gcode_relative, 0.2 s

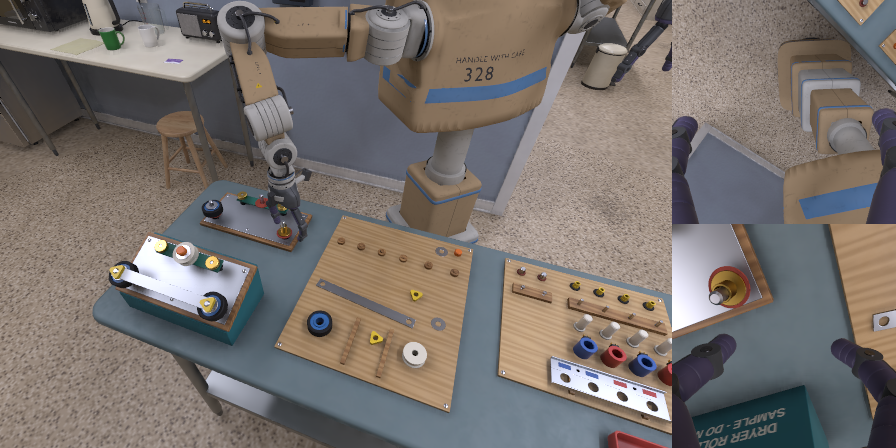R 117 -558 995, 0 0 -100, 91 42 0, 71, tips 0 -44 146, 0 44 147. L 282 200 1341, 0 0 -100, 0 -100 0, 126, tips 0 75 146, 0 -74 147. Base. Camera 753 -685 1653, -65 26 -71, 37 93 0

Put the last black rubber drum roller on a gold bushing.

T1 G91 G1 X37.6 Y-0.8 Z-1.1 A0.0 B0.0 C0.0 S71.3
T2 G91 G1 X0.5 Y-0.1 Z-0.1
